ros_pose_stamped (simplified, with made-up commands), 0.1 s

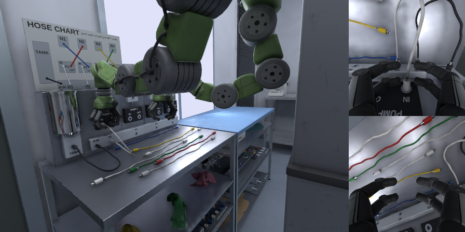R 483 -111 996, 10 0 -99, 48 88 5, 36, tips 19 -26 130, 18 26 131, -18 26 131, -18 -26 131. L 649 88 982, 9 0 -100, 2 100 0, 24, tips 18 20 131, 18 -20 130, -18 -20 131, -18 23 131. Base. Camera -97 490 1163, 63 -75 -18, -77 -63 -5
right_pose: {position: {x: 0.4834, y: -0.1108, z: 0.9956}, orientation: {x: 0.246, y: 0.968, z: 0.012, w: 0.049}}
right_gripper: {position: 0.0358}
right_thumb: {thumb_x: 0.0187, thumb_y: -0.0258, thumb_z: 0.1305}
right_index: {index_x: 0.0184, index_y: 0.0260, index_z: 0.1308}
right_middle: {middle_x: -0.0184, middle_y: 0.0261, middle_z: 0.1308}
right_ring: {ring_x: -0.0184, ring_y: -0.0260, ring_z: 0.1306}
left_pose: {position: {x: 0.6490, y: 0.0876, z: 0.9816}, orientation: {x: 0.010, y: 0.999, z: 0.001, w: 0.043}}
left_gripper: {position: 0.0240}
left_thumb: {thumb_x: 0.0184, thumb_y: 0.0200, thumb_z: 0.1306}
left_index: {index_x: 0.0184, index_y: -0.0200, index_z: 0.1302}
left_middle: {middle_x: -0.0184, middle_y: -0.0203, middle_z: 0.1305}
left_ring: {ring_x: -0.0184, ring_y: 0.0232, ring_z: 0.1313}
base: {forward: 0.0000, left: 0.0000, turn_left: 0.000}

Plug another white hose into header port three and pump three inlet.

right_pose: {position: {x: 0.4818, y: -0.1112, z: 0.9966}, orientation: {x: 0.246, y: 0.968, z: 0.013, w: 0.050}}
right_index: {index_x: 0.0184, index_y: 0.0261, index_z: 0.1308}
right_middle: {middle_x: -0.0184, middle_y: 0.0262, middle_z: 0.1308}
right_ring: {ring_x: -0.0184, ring_y: -0.0261, ring_z: 0.1305}
left_pose: {position: {x: 0.6452, y: 0.0872, z: 0.9829}, orientation: {x: 0.010, y: 0.999, z: 0.002, w: 0.044}}
left_gripper: {position: 0.0248}
left_thumb: {thumb_x: 0.0184, thumb_y: 0.0199, thumb_z: 0.1306}
left_index: {index_x: 0.0184, index_y: -0.0207, index_z: 0.1301}
left_middle: {middle_x: -0.0184, middle_y: -0.0206, middle_z: 0.1310}
left_ring: {ring_x: -0.0184, ring_y: 0.0203, ring_z: 0.1311}
base: {forward: -0.0003, left: -0.0001, turn_left: 0.000}
